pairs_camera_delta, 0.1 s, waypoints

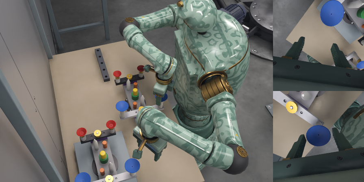R 111 24 1293, 0 60 80, 40 -74 55, 66. L 44 212 1037, 0 59 81, -73 -55 40, 66. Base. Camera 1223, 1 -59 -80

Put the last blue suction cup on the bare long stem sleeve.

R: position x=+0 y=-6 z=-7 rotation rx=-0.2 ry=-0.4 rz=+0.3 | L: position x=+0 y=+0 z=+0 | base forward=+0 left=+0 turn_left=+0.0
